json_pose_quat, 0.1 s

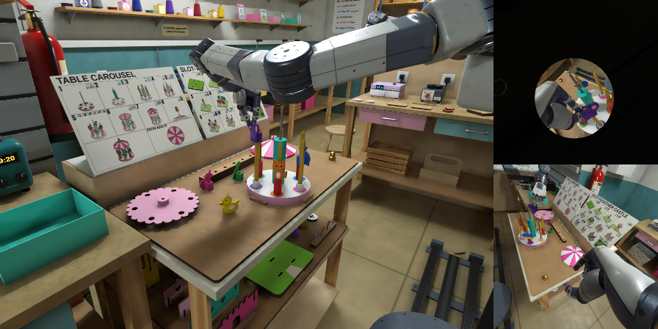R 652 -161 363, -33 20 -92, 51 86 1, 21, tips 15 22 124, 15 72 125, 6 43 74, -10 41 66, -21 39 59. L 515 422 246, -20 -3 -98, 13 99 -6, 0, tips 16 -40 124, 16 -53 126, 7 -45 62, -10 -43 56, -22 -42 51. Base. Camera -210 884 471, 78 -48 -39, -52 -85 0
{"right": {"position": [0.652, -0.161, 0.363], "rotation": [0.187, -0.256, -0.947, -0.057], "gripper": 0.021, "thumb": [0.015, 0.022, 0.124], "index": [0.015, 0.072, 0.125], "middle": [0.006, 0.043, 0.074], "ring": [-0.010, 0.041, 0.066], "little": [-0.021, 0.039, 0.059]}, "left": {"position": [0.515, 0.422, 0.246], "rotation": [0.098, -0.067, -0.993, 0.021], "gripper": 0.000, "thumb": [0.016, -0.040, 0.124], "index": [0.016, -0.053, 0.126], "middle": [0.007, -0.045, 0.062], "ring": [-0.010, -0.043, 0.056], "little": [-0.022, -0.042, 0.051]}, "base": [0.000, 0.000, 0.000]}

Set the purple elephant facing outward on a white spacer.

{"right": {"thumb": [0.015, 0.021, 0.124], "middle": [0.006, 0.044, 0.074], "little": [-0.022, 0.039, 0.059]}, "left": {"position": [0.516, 0.422, 0.239], "rotation": [0.097, -0.066, -0.993, 0.022], "thumb": [0.021, -0.056, 0.119], "index": [0.019, -0.038, 0.120], "middle": [0.007, -0.045, 0.063], "little": [-0.021, -0.042, 0.051]}}
